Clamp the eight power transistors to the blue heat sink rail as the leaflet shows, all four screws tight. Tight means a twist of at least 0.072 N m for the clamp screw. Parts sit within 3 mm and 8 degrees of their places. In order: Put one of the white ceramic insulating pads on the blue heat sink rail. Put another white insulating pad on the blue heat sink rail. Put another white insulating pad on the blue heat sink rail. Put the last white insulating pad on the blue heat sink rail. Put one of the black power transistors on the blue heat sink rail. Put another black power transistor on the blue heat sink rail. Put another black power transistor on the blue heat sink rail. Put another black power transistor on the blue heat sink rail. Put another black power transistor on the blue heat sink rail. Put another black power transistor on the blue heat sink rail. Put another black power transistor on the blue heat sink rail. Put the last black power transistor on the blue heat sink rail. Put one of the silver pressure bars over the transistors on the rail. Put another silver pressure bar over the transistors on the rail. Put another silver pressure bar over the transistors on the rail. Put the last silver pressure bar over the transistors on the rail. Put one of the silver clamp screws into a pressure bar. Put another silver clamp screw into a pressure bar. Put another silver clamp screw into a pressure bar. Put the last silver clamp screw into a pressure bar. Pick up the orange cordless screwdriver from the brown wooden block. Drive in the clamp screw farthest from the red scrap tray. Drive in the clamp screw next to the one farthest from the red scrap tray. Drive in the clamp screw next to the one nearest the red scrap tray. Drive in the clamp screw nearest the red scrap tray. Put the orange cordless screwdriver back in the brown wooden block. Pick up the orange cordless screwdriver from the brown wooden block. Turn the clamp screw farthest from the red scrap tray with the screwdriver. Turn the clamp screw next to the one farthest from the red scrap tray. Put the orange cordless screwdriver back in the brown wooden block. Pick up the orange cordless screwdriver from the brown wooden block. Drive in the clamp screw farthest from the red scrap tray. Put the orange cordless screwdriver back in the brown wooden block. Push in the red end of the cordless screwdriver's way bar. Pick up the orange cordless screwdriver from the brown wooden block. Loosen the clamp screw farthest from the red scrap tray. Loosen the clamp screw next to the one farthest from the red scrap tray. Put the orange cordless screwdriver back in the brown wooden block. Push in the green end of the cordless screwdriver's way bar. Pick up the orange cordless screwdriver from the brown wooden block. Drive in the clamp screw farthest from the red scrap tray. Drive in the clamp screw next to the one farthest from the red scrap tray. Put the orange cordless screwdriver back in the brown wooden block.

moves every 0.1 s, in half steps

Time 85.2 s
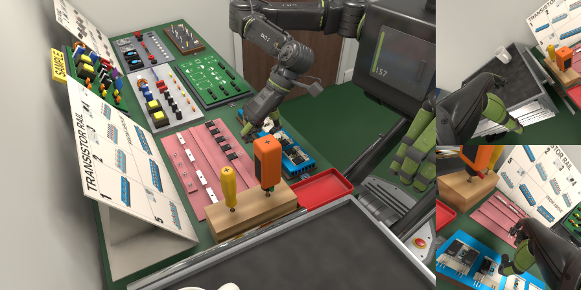C542 R510643409500600500410501457030t516516607i516578608m506543574r490541566l478539560e509592493 L559577325500600500587500549096t515512623i521394624m504394625r487393622l472396602e625585315

R412512488
R421518491499502502500
R445528496500502500500
R471530500
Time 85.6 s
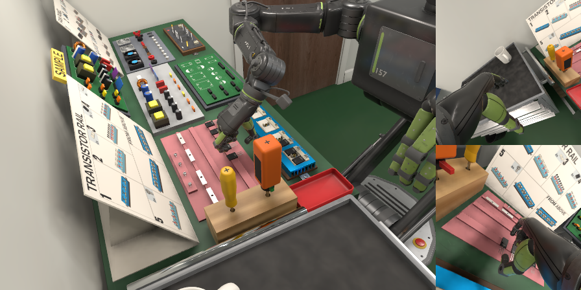C542 R495648407501600500409501459030t516516607i516578608m506543574r490541566l478539560e509596494 L559577325500600500587500549096t515512623i521394624m504394625r487393622l472396602e625585315

R489520501
hold
hold
hold
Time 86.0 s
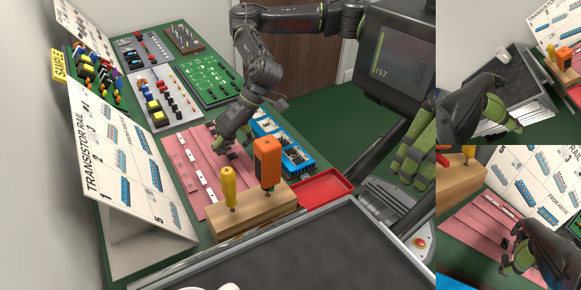C542 R495649407500600500409500459030t516516607i516578608m506543574r490541566l478539560e509598494 L559577325500600500587500549096t515512623i521394624m504394625r487393622l472396602e625585315

R502508501499502502500
R502520501
R502524501
R500518500e499504496
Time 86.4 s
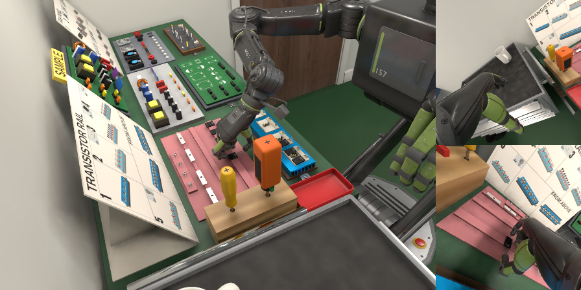C542 R495654406500600500409500460030t516516607i516578608m506543574r490541566l478539560e509600493 L559577325500600500587500549096t515512623i521394624m504394625r487393622l472396602e625585315

R499510502
hold
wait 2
R501498502
R501500504
